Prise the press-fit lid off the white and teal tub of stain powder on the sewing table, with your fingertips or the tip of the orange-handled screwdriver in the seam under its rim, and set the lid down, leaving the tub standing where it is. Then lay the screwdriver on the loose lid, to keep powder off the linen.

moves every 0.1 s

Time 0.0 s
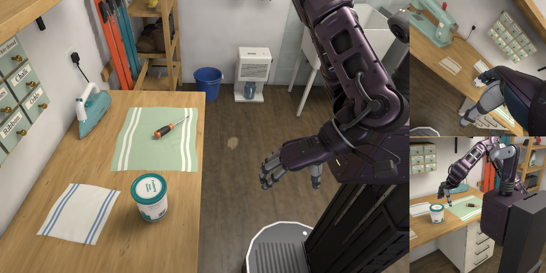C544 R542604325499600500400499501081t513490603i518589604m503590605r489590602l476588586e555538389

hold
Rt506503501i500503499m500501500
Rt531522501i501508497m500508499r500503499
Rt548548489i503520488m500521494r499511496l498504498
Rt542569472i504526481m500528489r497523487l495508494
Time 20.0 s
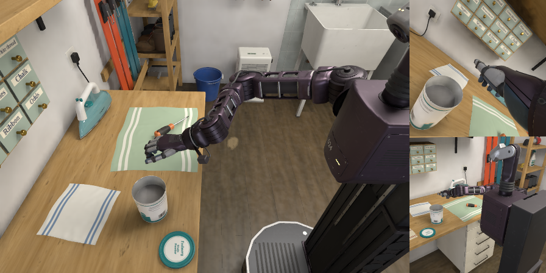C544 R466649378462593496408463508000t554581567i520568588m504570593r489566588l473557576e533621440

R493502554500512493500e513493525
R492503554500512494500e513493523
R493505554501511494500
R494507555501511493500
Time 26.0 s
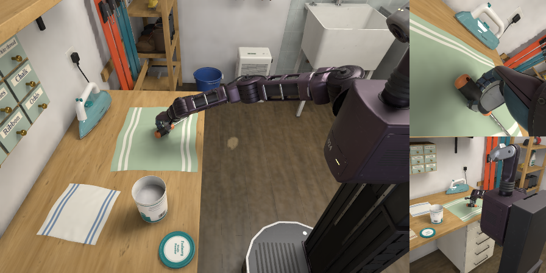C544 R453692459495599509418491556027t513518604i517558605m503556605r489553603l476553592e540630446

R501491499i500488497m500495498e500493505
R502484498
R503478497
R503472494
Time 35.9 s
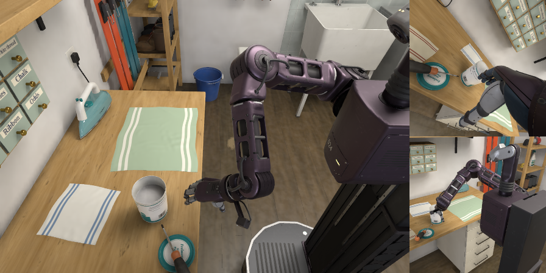C544 R500656344492597521402488518081t513489603i518589604m503590605r490590602l477588586e528576386

R501500498
hold
hold
hold
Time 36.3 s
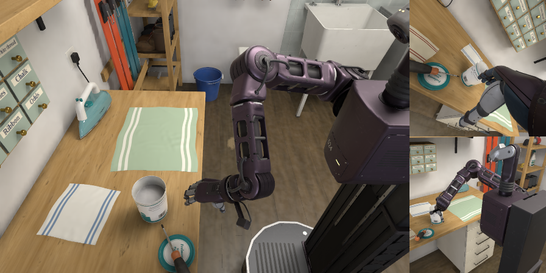C544 R500656343492597521402488518081t513489603i518589604m503590605r490590602l477588586e528576386

hold
hold
hold
hold
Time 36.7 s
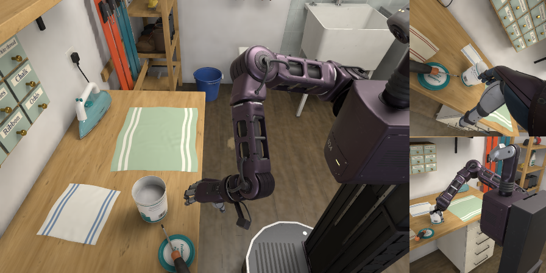C544 R500656343492597521402488518081t513489603i518589604m503590605r490590602l477588586e528576386

hold
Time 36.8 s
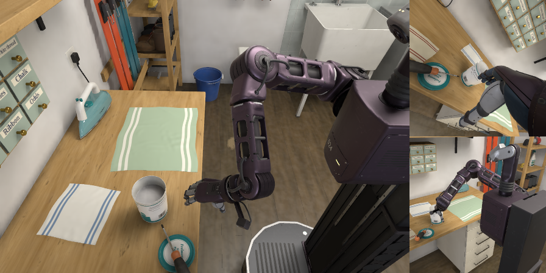C544 R500656343492597521402488518081t513489603i518589604m503590605r490590602l477588586e528576386

hold
hold
hold
hold
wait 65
done
